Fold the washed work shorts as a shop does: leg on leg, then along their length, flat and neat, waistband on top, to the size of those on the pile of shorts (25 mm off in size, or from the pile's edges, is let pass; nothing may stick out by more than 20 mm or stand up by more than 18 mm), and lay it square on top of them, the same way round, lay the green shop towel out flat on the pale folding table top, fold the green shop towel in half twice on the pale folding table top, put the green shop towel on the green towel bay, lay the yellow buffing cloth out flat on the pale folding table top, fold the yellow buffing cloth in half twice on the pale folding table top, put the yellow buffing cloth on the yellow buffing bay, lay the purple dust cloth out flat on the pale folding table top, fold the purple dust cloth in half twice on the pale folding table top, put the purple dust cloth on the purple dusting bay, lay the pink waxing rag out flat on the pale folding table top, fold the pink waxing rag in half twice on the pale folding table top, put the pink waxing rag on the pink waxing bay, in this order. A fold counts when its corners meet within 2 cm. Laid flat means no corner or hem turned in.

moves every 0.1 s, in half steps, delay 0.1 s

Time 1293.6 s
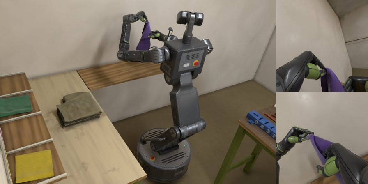C535 R536720771402514486485491598012t515527624i515565626m507544574r490540566l478539559e644766761 L530696788564566540479565427000t515462626i516447626m506455562r490457556l478458551e490736701

R500498503t500504500i500495500
R501498504i500495500
R501496504t500503500i501495500
R501498504t500504500i501494500
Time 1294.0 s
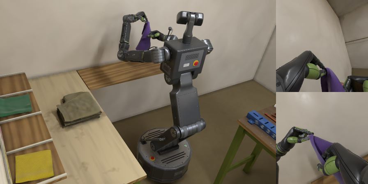C535 R536720772402514486485491598005t515531624i516559626m507544574r490540566l478539559e644766761 L530696788564566540479565427000t515462626i516447626m506455562r490457556l478458551e490736701

R500498503i501495500
R500498503t500504500i501494500
R501498504t500504500i501494499
Rt500504500i501494499
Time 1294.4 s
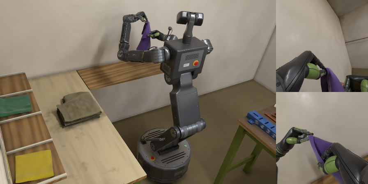C535 R536720773402514486485491598000t515536624i517553626m507544574r490540566l478539559e644765762 L530696788564566540479565427000t515462626i516447626m506455562r490457556l478458551e490736701

Rt499504500i500495498
Rt500505500
Rt500504499i500497499
Rt501511497i501493497m500500499r500500499
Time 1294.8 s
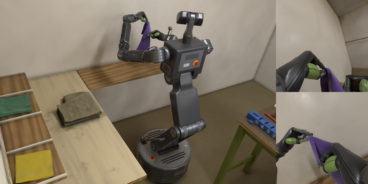C535 R536720774402514486485491598000t515535626i517549625m507544574r490540566l478539559e645765762 L530696788564566540479565427000t515462626i516447626m506455562r490457556l478458551e490736701

Rt501516495i502488495m500500497r500500497l501500497
hold
Rm500500497r500500497
Rm500500497r500500497l501501498
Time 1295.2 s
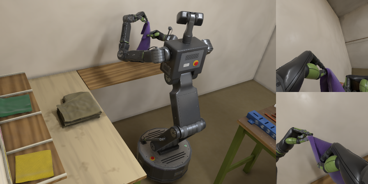C535 R536720774402514486485491598000t515536625i517549625m507544571r490540563l479539556e645765762 L530696788564566540479565427000t515462626i516447626m506455562r490457556l478458551e490736701

Rm500500497l501501498
Rm500500497r500500497l500500498
Rm500500497l500500498
Rm500500497r500501497l500500498
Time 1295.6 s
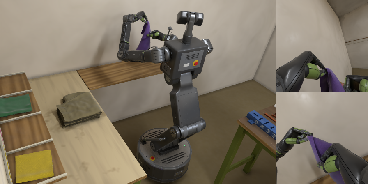C535 R536720774402514486485491598000t515537625i517550625m507544567r490540560l479540554e645765762 L530696788564566540479565427000t515462626i516447626m506455562r490457556l478458551e490736701

Rm500500497l500501498
Rm500500497r499501498
Rm500501498r499501498l500501499
Rl500501499
Rr500501499
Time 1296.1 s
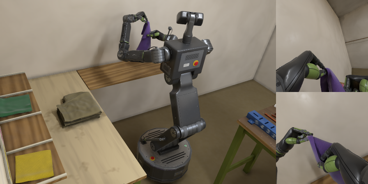C535 R536720774402514486485491598000t514537625i517550625m507544563r490542557l479541552e645765762 L530696788564566540479565427000t515462626i516447626m506455562r490457556l478458551e490736701

Rr500501499
hold
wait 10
R507492501503496497500 L500498497
R514484506506492494500 L497498494
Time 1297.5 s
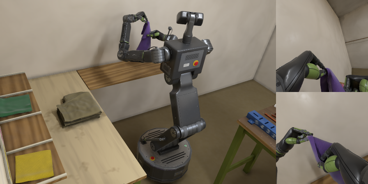C535 R536720774402515486485491598000t514537625i517550625m507545563r490543556l478542551e645765762 L530696788564566540479565427000t515462626i516447626m506455562r490457556l478458551e490736701

R521478513508488491500 L494500494
R524474515508484489500 L493500493
R527470518511482486500 L493500490
R530466518513480484500 L493500490
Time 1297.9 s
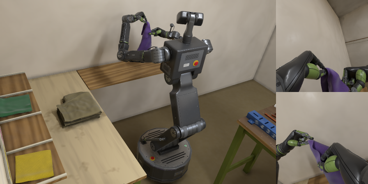C535 R540716776405523477474487596000t514537625i517550625m507545563r490543556l478542551e651757769 L528696787564566540480565427000t515462626i516447626m506455562r490457556l478458551e490736700

R528466517511480483500 L493500490
R524466513513480484500 L493500490
R520464508517484486500e531430528 L493500490
R517466508521488487500 L493502490
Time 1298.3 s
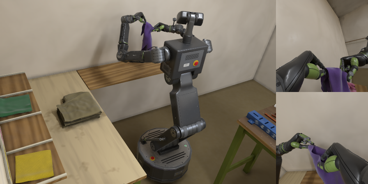C535 R546708780414538467458481589000t514537625i517550625m507545563r490543556l478542551e662737779 L526697785564566540479565427000t515462626i516447626m506455562r490457556l478458551e489737698

R513468507524492487500 L494502489
R511468508524492487500 L496502487
R511468506524492487500 L494500489
R511468506524492487500 L496498490
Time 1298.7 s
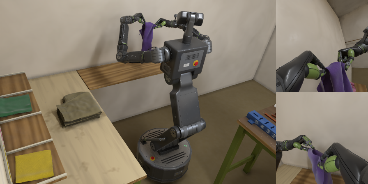C535 R549703782419550469451471582000t514537625i517550625m507545563r490543556l478542551e664729782 L525697783564566540479565427000t515462626i516447626m506455562r490457556l478458551e488737697

R510468504524494487500 L499498490
R509466506524494487500 L500500489
R507468504523494489500 L499500490
R503472503521494490500 L499500490
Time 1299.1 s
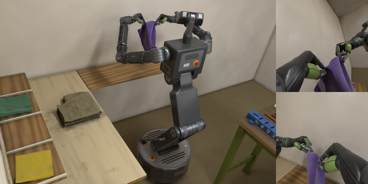C535 R551697784426563475444462574000t514537625i517550625m507545563r490543556l478542551e664721784 L525698782564566540479565427000t515462626i516447626m506455562r490457556l478458551e488738696

R500478500517494491500 L500500492
R500480500511496494500 L501500493
R501488499506498497500
R501494499
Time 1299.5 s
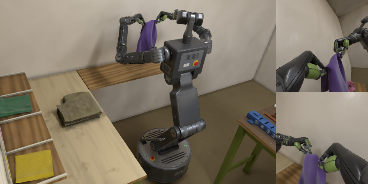C535 R551693785431569480439458567000t514537625i517550625m507545563r490543556l478542551e662715785 L524698781564566540479565427000t515462626i516447626m506455562r490457556l478458551e487739695

hold
hold
hold
hold
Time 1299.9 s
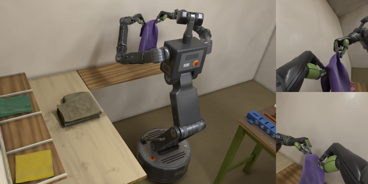C535 R551693785431569480439458567000t514537625i517549625m507545563r490543556l478542551e662715785 L524698781564566540479565427000t515462626i516447626m506455562r490457556l478458551e487739694

hold
hold
hold
hold
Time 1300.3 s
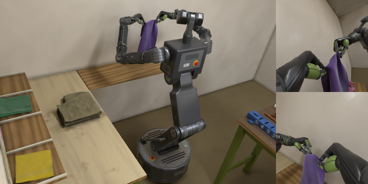C535 R551693785431569480439458567000t514537625i517549625m507545563r490543556l478542551e662715785 L524698781564566540479565427000t515462626i516447626m506455562r490457556l478458551e487739695

hold
hold
hold
hold
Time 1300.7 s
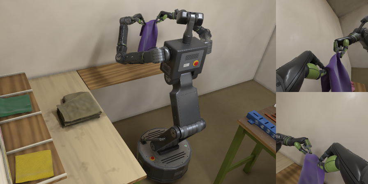C535 R551693785431569480439458567000t514537625i517549625m507545563r490543556l478542551e662715785 L524698781564566540479565427000t515462626i516447626m506455562r490457556l478458551e487739695

hold
hold
hold
hold
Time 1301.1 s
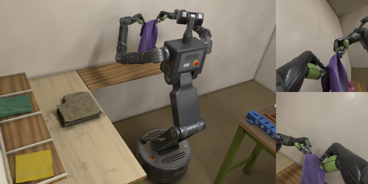C535 R551693785431569480439458567000t514537625i517549625m507545563r490543556l478542551e662715785 L524698781564566540479565427000t515462626i516447626m506455562r490457556l478458551e487739695

hold
hold
hold
hold
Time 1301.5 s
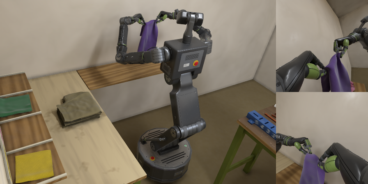C535 R551693785431569480439458567000t514537625i517549625m507545563r490543556l478542551e662715785 L524698781564566540479565427000t515462626i516447626m506455562r490457556l478458551e487739695

hold
hold
hold
hold
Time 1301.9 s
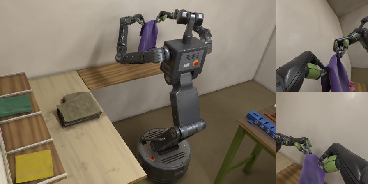C535 R551693785431569480439458567000t514537625i517549625m507545563r490543556l478542551e662715785 L524698781564566540479565427000t515462626i516447626m506455562r490457556l478458551e487739695

hold
hold
hold
hold
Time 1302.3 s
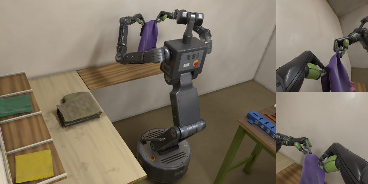C535 R551693785431569480439458567000t514537625i517549625m507545563r490543556l478542551e662715785 L524698781564566540479565427000t515462626i516447626m506455562r490457556l478458551e487739695

hold
hold
hold
hold
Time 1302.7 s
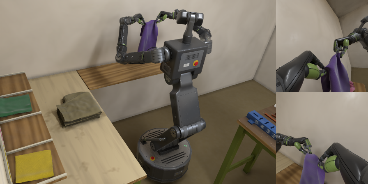C535 R551693785431569480439458567000t514537625i517549625m507545563r490543556l478542551e662715785 L524698781564566540479565427000t515462626i516447626m506455562r490457556l478458551e487739695

hold
hold
hold
hold
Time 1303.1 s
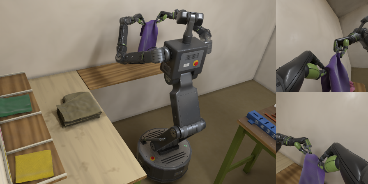C535 R551693785431569480439458567000t514537625i517549625m507545563r490543556l478542551e662715785 L524698781564566540479565427000t515462626i516447626m506455562r490457556l478458551e487739695

hold
hold
hold
hold
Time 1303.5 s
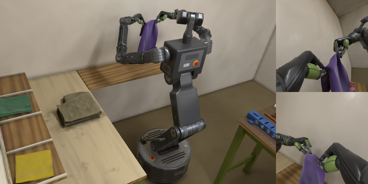C535 R551693785431569480439458567000t514537625i517549625m507545563r490543556l478542551e662715785 L524698781564566540479565427000t515462626i516447626m506455562r490457556l478458551e487739695

hold
hold
hold
hold
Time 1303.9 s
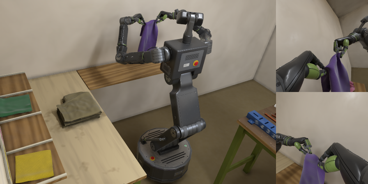C535 R551693785431569480439458567000t514537625i517549625m507545563r490543556l478542551e662715785 L524698781564566540479565427000t515462626i516447626m506455562r490457556l478458551e487739695

hold
L497494492
L494492489t501491497i502508497m500500502r500501502l500501501
Lt500504499i499494500m500501506r500501503l501502505
L500496494t500515499i498481500m500503509r500502508
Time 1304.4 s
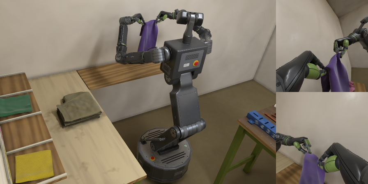C535 R551693785431569480439458567000t514537625i517549625m507545563r490543556l478542551e662715785 L524697780564566540479565427000t515462625i517447626m506455563r490457556l478459551e487738694

Lt500517499i498481499m500501508r500501505l501501507
Li499487499m500501504
Lt500505500m500500502r500500502
Lm500499502
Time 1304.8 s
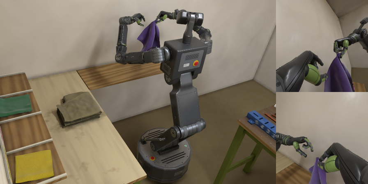C535 R551693785431569480439458567000t514537625i517549625m507545563r490543556l478542551e662715785 L524697779564566540479565427019t515477624i515429625m506457572r490459563l479461558e487738694

Lr500500502
hold
Lr500501501
Lr500501501
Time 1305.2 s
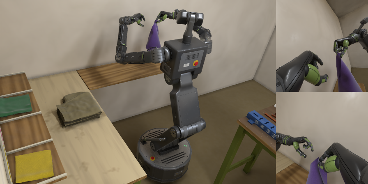C535 R551693785431569480439458567000t514537625i517549625m507545563r490543556l478542551e662715785 L524697779564566540479565427021t515478625i515428625m506456574r490459565l479461559e487738694

R500496497503500500500 L497498492
R500492500506500497500 L489494480
R500488500511502494500 L476492468
R500486497516502493500 L469494461499500499500
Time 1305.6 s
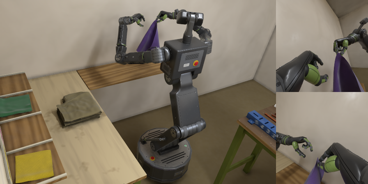C535 R551692785431570481438457566000t514537625i517549625m507545563r490543556l478542551e662714786 L522697778564566540479565427021t515478625i515428625m506456574r490460566l479461559e486738693

R500486494516502493500 L467500459496498496500
R499486496513502496500 L471510463489494489500
R499488496511502497500 L476524468483492483500
R500490497510502496500 L481538473480490480500
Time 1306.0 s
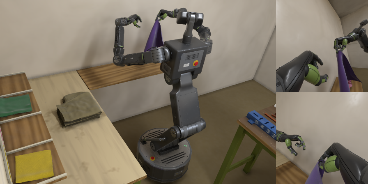C535 R551690785434575490438453562000t513537625i517549625m507545563r490543556l478542551e660711786 L516698770566565539484562424021t515478625i515428625m506456574r490460566l479461559e483740686

R500492497510502496500 L486550477480490480500
R499492496510502499500 L491558480480490480500
R499494496510502499500 L497560486480492480500
R501496496508502497500 L500558492480492480500
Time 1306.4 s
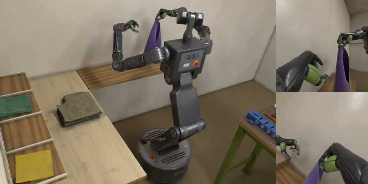C535 R551689785436577497437450560000t513537625i517549625m507545563r490543556l478542551e658709787 L512708765572560535498552414021t515478625i515428625m506456574r490460566l479461559e483746676

R501496496508500497500 L499552496483490480500
L499548499484488479500
R503496497503500500500 L500546500486488477500
R503498497503502500500 L501546499487488476500
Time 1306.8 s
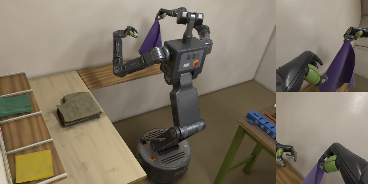C535 R550688785437578501437448557000t513537625i517549625m507545563r490543556l478542551e658707787 L512721764579551533514537408021t515478625i515428625m506456574r490460566l479461559e486754667

R501498499504502499500 L503546500489488477500
R500498497 L507546501489488477500
R501498499501500499500 L511542500489488477500
R503498497501500499500 L514540500490488479500
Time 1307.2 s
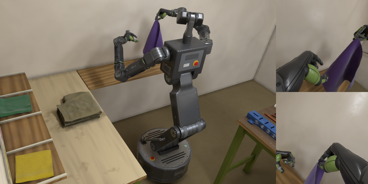C535 R550688785438578504437447557000t513537625i517549625m507545563r490543556l478542551e657707787 L512730765584541536527527407021t515478625i515428625m506456574r490460566l479461559e489759662

R503498497503500500500 L513536501490490482500
R503498497503500500500 L513528501491492486500
L510518501494494492500
R501498499 L507508501499498496500
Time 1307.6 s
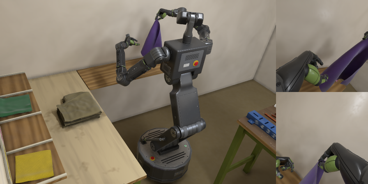C535 R550688785438579505436447556000t513537625i517549625m507545563r490543556l478542551e657707787 L515737765586532540537516408021t515478625i515428625m506456574r490460566l479461559e493763658

L503502500
hold
hold
hold
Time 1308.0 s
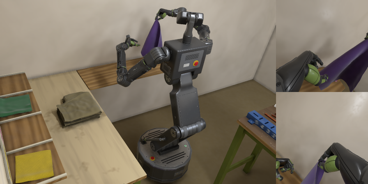C535 R550688785438579505436447556000t513537625i517549625m507545563r490543556l478542551e657707787 L515739766586531540538514408021t515478625i515428625m506456574r490460566l479461559e494764658

hold
hold
hold
hold
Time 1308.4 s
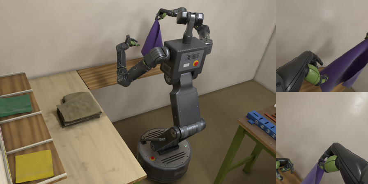C535 R550688785438579505436447556000t513537625i517549625m507545563r490543556l478542551e657707787 L515739766586531540538514408021t515478625i515428625m506456574r490460566l479461559e494764658

hold
hold
hold
hold
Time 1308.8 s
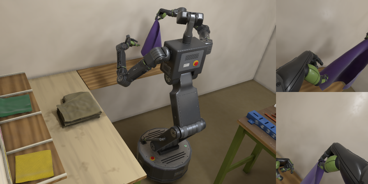C535 R550688785438579505436447556000t513537625i517549625m507545563r490543556l478542551e657707787 L515739766586531540538514408021t515478625i515428625m506456574r490460566l479461559e494764658

hold
hold
hold
hold
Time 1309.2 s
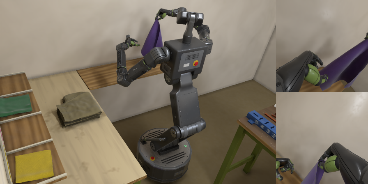C535 R550688785438579505436447556000t513537625i517549625m507545563r490543556l478542551e657707787 L515739766586531540538514408021t515478625i515428625m506456574r490460566l479461559e494764658

hold
hold
hold
hold
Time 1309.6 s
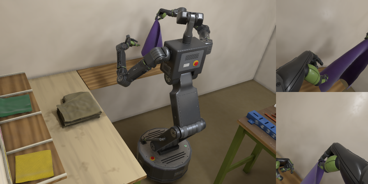C535 R550688785438579505436447556000t513537625i517549625m507545563r490543556l478542551e657707787 L515739766586531540538514408021t515478625i515428625m506456574r490460566l479461559e494764657

hold
hold
hold
hold
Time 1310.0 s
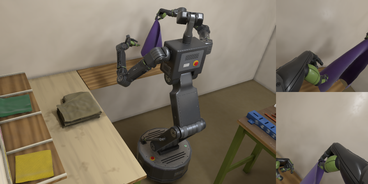C535 R550688785438579505436447556000t513537625i517549625m507545563r490543556l478542551e657707787 L515739766586531540538514408021t515478625i515428625m506456574r490460566l479461559e494764657

hold
hold
hold
hold
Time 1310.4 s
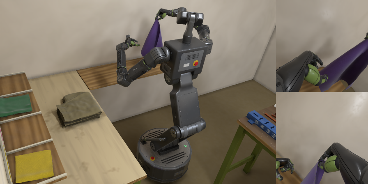C535 R550688785438579505436447556000t513537625i517549625m507545563r490543556l478542551e657707787 L515739766586531540538514408021t515478625i515428625m506456574r490460566l479461559e494764657

hold
hold
hold
hold
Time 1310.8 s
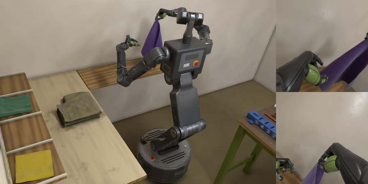C535 R550688785438579505436447556000t513537625i517549625m507545563r490543556l478542551e657707787 L515739766586531540538514408021t515478625i515428625m506456574r490460566l479461559e494764657

hold
hold
hold
hold
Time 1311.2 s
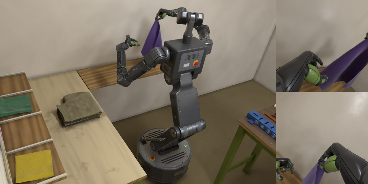C535 R550688785438579505436447556000t513537625i517549625m507545563r490543556l478542551e657707787 L515739766586531540538514408021t515478625i515428625m506456574r490460566l479461559e494764657

hold
hold
hold
hold
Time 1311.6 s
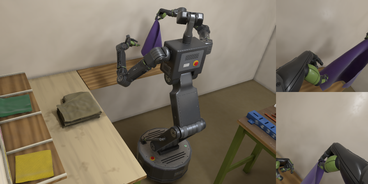C535 R550688785438579505436447556000t513537625i517549625m507545563r490543556l478542551e657707787 L515739766586531540538514408021t515478625i515428625m506456574r490460566l479461559e494764657

hold
hold
hold
hold
